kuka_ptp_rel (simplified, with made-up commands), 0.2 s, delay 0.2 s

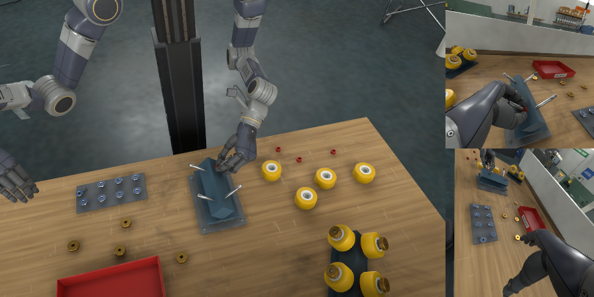R joints 69 44 -19 76 56 -113 -74, 389 -491 153, 0 1 -100, 71 70 0, 96, tips 15 -12 123, 21 106 124, 4 106 125, -13 107 122, -28 104 102. L joints 9 -10 -15 111 33 -56 15, 423 24 89, 4 -70 -71, -100 -3 -3, 7, tips 15 -36 125, 25 -60 126, 6 -56 125, -10 -43 55, -22 -42 51. Torso joints 664. Base. Camera 1009 -122 870, -63 16 -76, 26 97 0

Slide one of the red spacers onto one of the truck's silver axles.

L: GRIP(24.3)
L: SET_thumb({thumb_x 0.2, thumb_y 7.5, thumb_z -0.4})
L: SET_index({index_x 0.5, index_y -7.1, index_z -1.0})
L: SET_middle({middle_x 0.0, middle_y -9.6, middle_z 0.0})
L: SET_ring({ring_x 0.2, ring_y 1.8, ring_z 3.9})
L: SET_little({little_x -0.5, little_y 1.6, little_z 2.6})
